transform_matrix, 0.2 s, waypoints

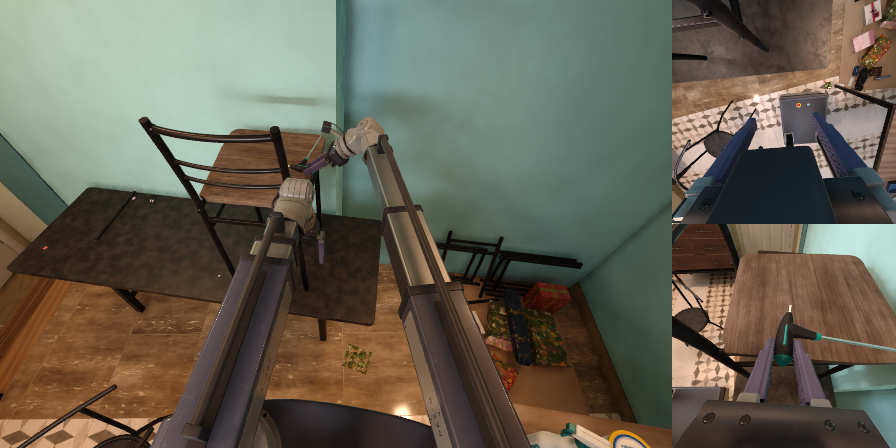R 786 215 1303, 6 75 -65, 100 -7 0, 25. L 509 171 1221, 0 0 -100, 0 -100 0, 80. Camera 38 13 1918, 65 10 -75, 15 -99 0
right matrix: 0.048 0.997 0.057 0.786 0.653 -0.074 0.754 0.215 0.756 0.001 -0.655 1.303; gripper: 0.025
left matrix: 1.000 0.000 -0.001 0.509 0.000 -1.000 0.000 0.171 -0.001 0.000 -1.000 1.221; gripper: 0.080

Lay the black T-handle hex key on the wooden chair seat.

right matrix: 0.048 0.997 0.057 0.787 0.653 -0.075 0.754 0.253 0.756 0.001 -0.655 1.303; gripper: 0.000
